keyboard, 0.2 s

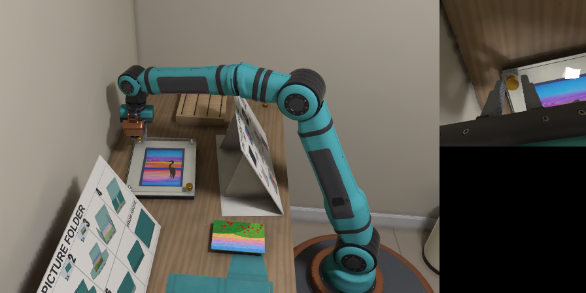R -248 947 1263, 0 100 0, 100 0 2, 29. Base. Camera 1001, 3 61 79, 100 -4 0

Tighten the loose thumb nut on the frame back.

> q21 z7
